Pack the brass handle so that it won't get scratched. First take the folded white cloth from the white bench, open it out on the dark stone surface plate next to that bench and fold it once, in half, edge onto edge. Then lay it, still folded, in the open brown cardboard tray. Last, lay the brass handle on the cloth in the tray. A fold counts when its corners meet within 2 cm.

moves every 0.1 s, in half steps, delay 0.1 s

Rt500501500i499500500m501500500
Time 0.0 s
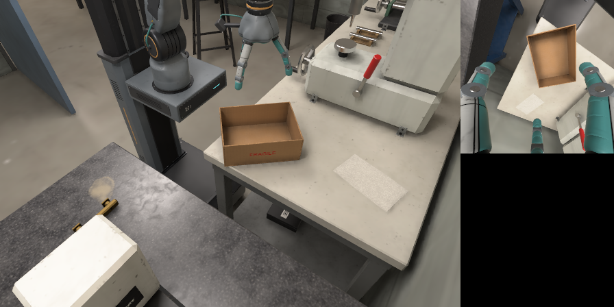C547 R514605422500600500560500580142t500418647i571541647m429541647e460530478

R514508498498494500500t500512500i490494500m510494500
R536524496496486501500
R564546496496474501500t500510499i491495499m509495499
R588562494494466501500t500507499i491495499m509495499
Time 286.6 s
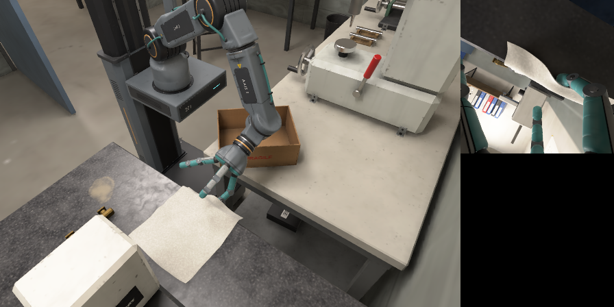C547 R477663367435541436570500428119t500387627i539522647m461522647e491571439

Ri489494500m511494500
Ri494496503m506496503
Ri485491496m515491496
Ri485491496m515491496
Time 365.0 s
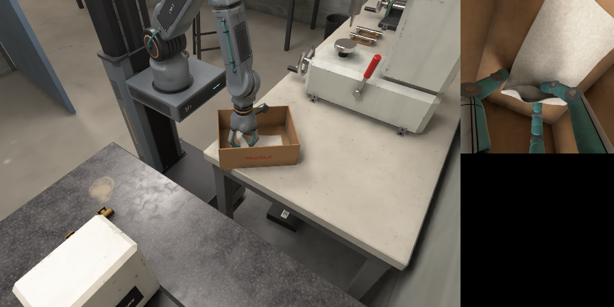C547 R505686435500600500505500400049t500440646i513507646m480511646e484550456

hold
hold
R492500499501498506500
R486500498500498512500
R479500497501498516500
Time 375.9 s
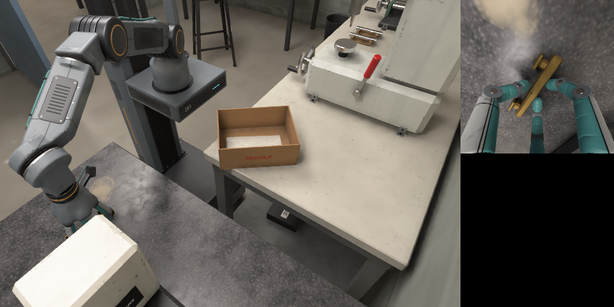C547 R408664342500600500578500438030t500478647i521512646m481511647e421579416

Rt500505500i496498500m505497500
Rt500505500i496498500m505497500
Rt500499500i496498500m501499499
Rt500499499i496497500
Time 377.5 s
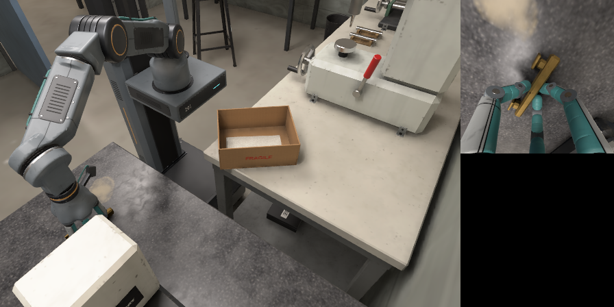C547 R408664342500600500578500438014t500480646i507507647m487508645e421579416

Ri485486488m513491492
Rt500516492m511491492
hold
Ri486486488
hold
hold
hold
Ri487485488m510490492
hold
hold
hold
Ri487484489m510490493
hold
hold
hold
Rt500517492i488483488m509490493
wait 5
Ri489483488m508490493
hold
hold
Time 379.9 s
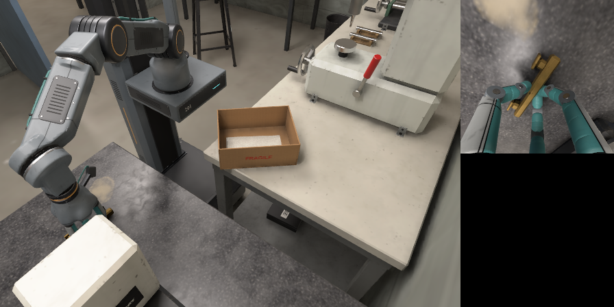C547 R408664342500600500578500438008t500481646i503505645m491505644e422579416

R503476504t500518491i490483489m508490494
R505454507
R523430521500504500500
R545418540500508500500
R568418560500512500500
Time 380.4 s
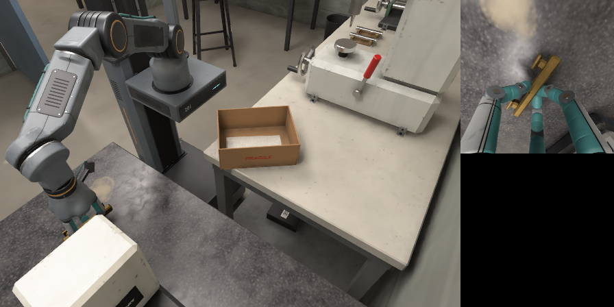C547 R409659343500600500578500438008t500481646i503505645m491505644e422575418

R585428576500516500500i491482489m507491494
R599450588500522500500
R608470592502524500500
R612484596502526500500
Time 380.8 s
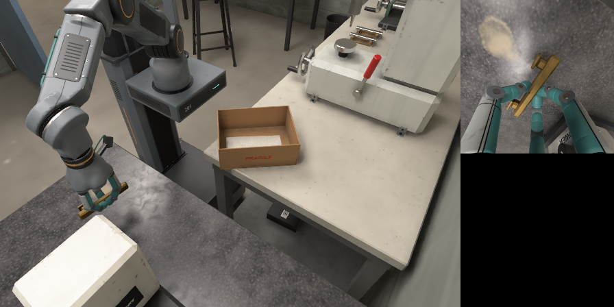C547 R421648353500600499573500431008t500480646i504505645m491505644e429559428

R612492596502528500500
R615496597500528500500t500519490i492482490m506491495
R615498597502528500500
R615498597502528500500
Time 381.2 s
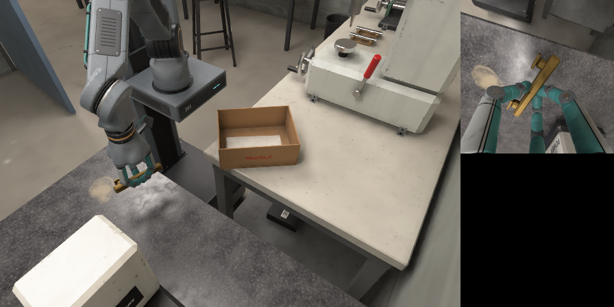C547 R440647369499600499561500421008t500480646i504504645m491505644e438548439

R612498596502528500500
R612498596500528500500
R612500594500528498500
R614502595500528498500
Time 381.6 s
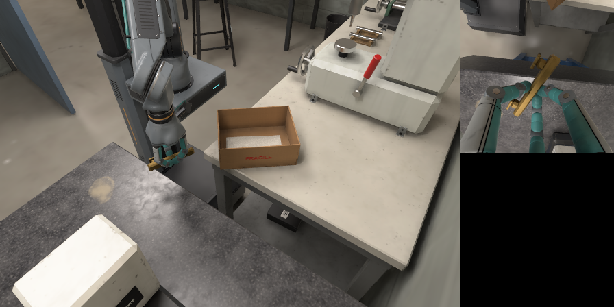C547 R459647384499600500548500412008t500480646i504504645m491505644e447541449

R612504594502526498500
R612508596502526500500m505491496
R612508594502526500500
R614510593502524500500
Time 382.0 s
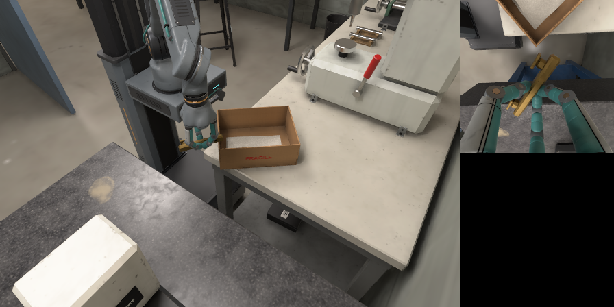C547 R477648400499600499534500406008t500480646i504504645m491505644e455537458

R614510593502524498500
R614512593500524498500
R612514592500524498500
R607522588502524498500
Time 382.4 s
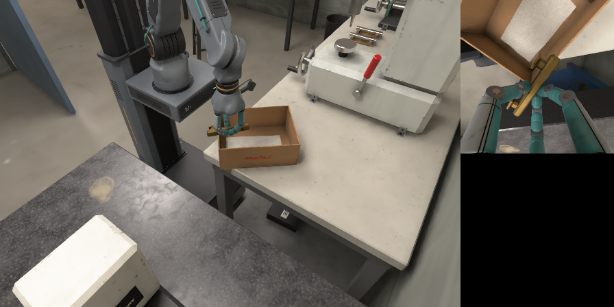C547 R496650415499600500520500402008t500480646i504504645m491504644e463536465

R598532582502522498500
R575552563502516498500t500520489i492483490m504490495
R549570541
R525582518
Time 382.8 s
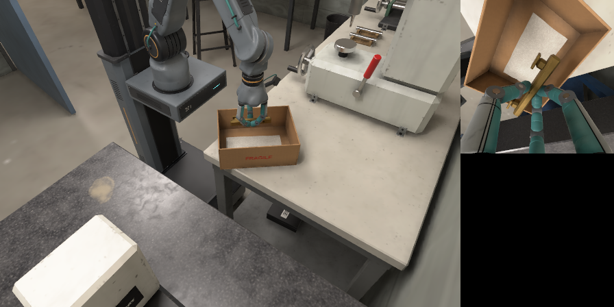C547 R513656429500600500508500400008t500480646i504504645m491504644e472538468

R509586507502502500500
R502588502
R498586500i493484491m504490496
R498580500
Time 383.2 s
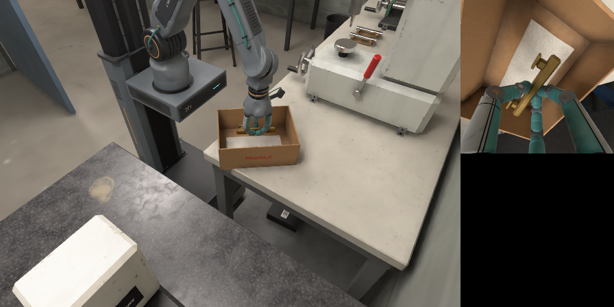C547 R516670431500600500506500400008t500480646i504504645m491504644e481544463

R498568500
R498546500
hold
hold
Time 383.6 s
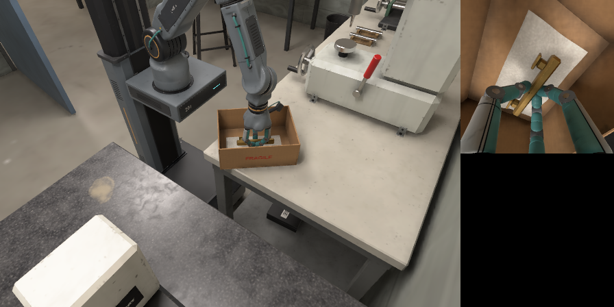C547 R516682431499600501506501400008t500480646i504504645m491504644e487551457

hold
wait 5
R498496498
hold
hold
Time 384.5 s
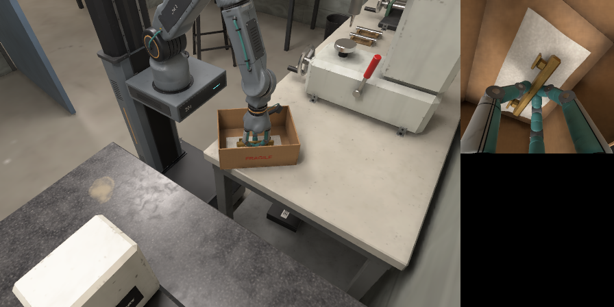C547 R516683431500600500506500400008t500480646i504504645m491504644e487552457

hold
hold
R500500500
R500504500
R500506500
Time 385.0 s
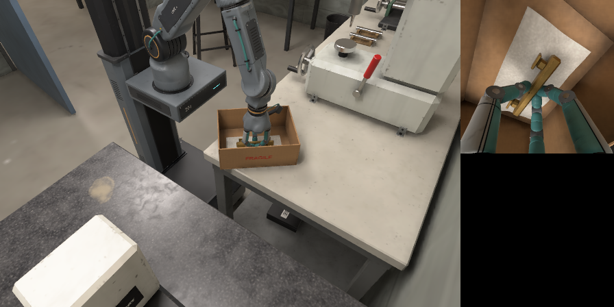C547 R516684431500600500506500400008t500480646i504504645m491504644e487552457

R498506500
R498506500
R498506500
R498508500
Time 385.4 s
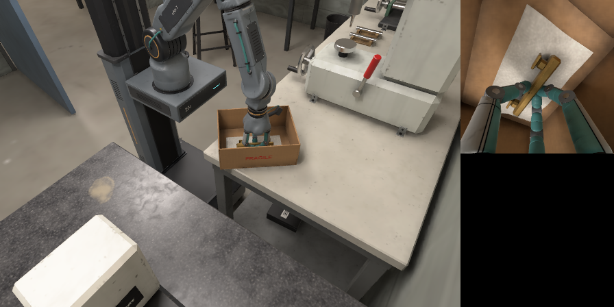C547 R516685431500600500506500400008t500480646i504504645m491504644e488553456

R498508500
R498508500
R498506500
R498506500
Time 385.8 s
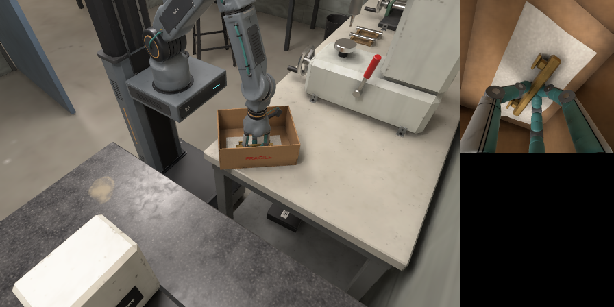C547 R516687431500600500506500400008t500480646i504504645m491504644e489554455

R498506500498500498500
R498496500500500500500
R498494500500500500500
hold
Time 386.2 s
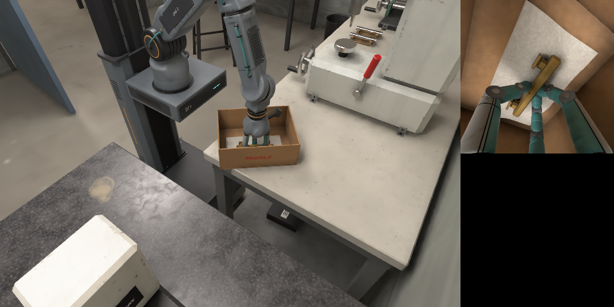C547 R515688431500600500506500400008t500480646i504504645m491504644e489555455

R500496500
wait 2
R500500500t500516492i493489493m505494496
Rt500506498i498495498m501497499
Rt500499500i501500500m499500500
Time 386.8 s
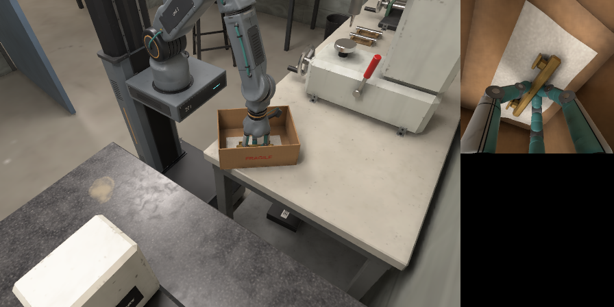C547 R516688431500600500506500400008t500480646i503505645m491505644e489555455

R498498500t500497500i503501500m497501500
Rt500496500i505502500m496502500
Rt500489500i520509500m487508501
Rt500491500i523510500m487508502
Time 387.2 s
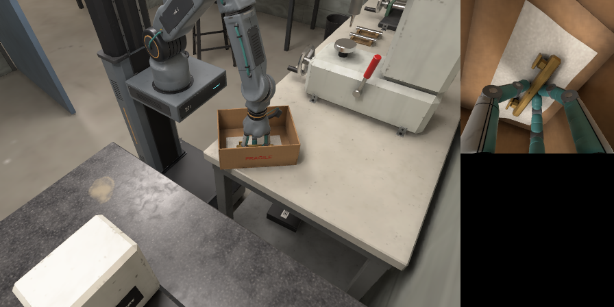C547 R516688431500600500506500400017t500476646i507507645m487507644e489555455

Rt500497500i516507501m491506502
Rt500503500i505502501
hold
Rt500501500i500499500m501500500
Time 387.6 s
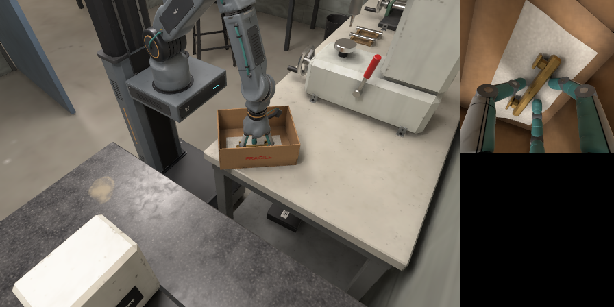C547 R515688431500600500506500400041t500471646i525515646m477513646e489555455

R500496500t500504499i495497498m506496498
Rt500507498i491495497m510494497
Rt500500501i500500501m498501501
Rt500497501
hold
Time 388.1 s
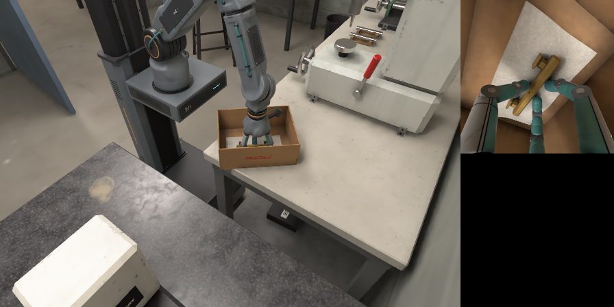C547 R516687431500600500506500400029t500476646i520511645m483510645e489555455

Rm497502500
hold
hold
hold
R498478502
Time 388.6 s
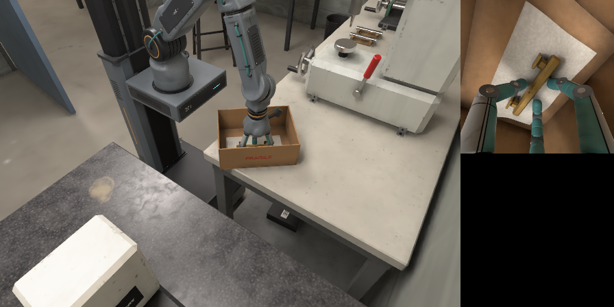C547 R516687431500600500506500400039t500472647i524514647m476514646e489554455

R498456500
R500428500
R502408498
R505390493
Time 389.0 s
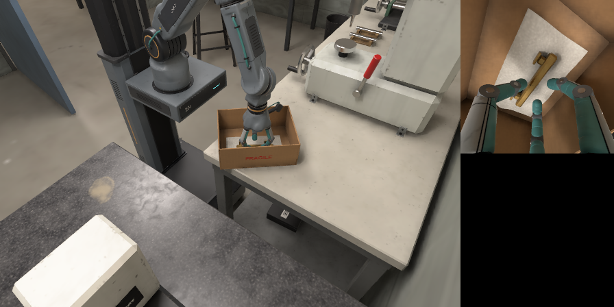C547 R516680431500600500506500400039t500472647i524514647m476514646e486551457

R509382491
R523384476499500496500
R540396461501500492500
R562422442500500488500
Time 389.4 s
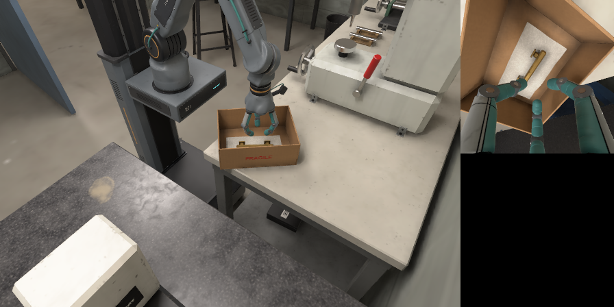C547 R518661428501600500506500400039t500472647i524514647m476514646e478542465

R578446427502500486500
R587464420501500484500
R588472417501500482500
R578476427501500482500
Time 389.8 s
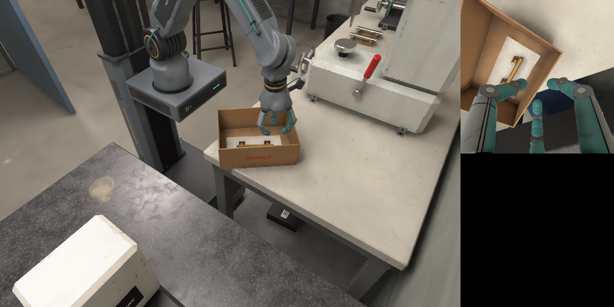C547 R531652417509600501506500400039t500472647i524514647m476514646e479544462

R563480439499500484500
R540488461
hold
hold
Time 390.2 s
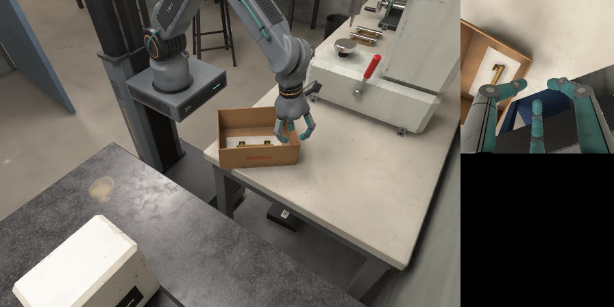C547 R541650407516599501506500400039t500472647i524514647m476514646e482549456

hold
hold
hold
hold
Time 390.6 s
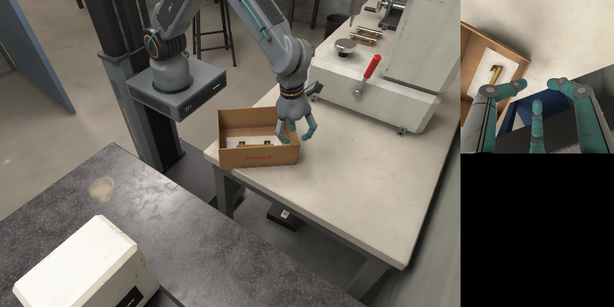C547 R542650407517599501506500400039t500472647i524514647m476514646e483550456

hold
hold
hold
hold
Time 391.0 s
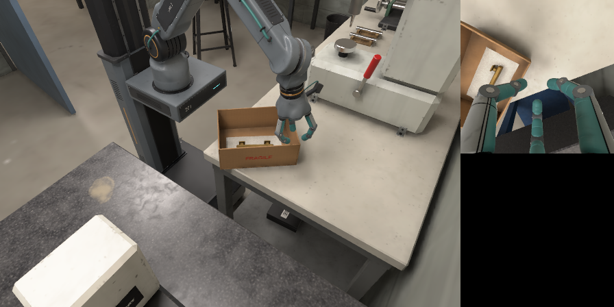C547 R542650407517598501506500400039t500472647i524514647m476514646e483549456

done
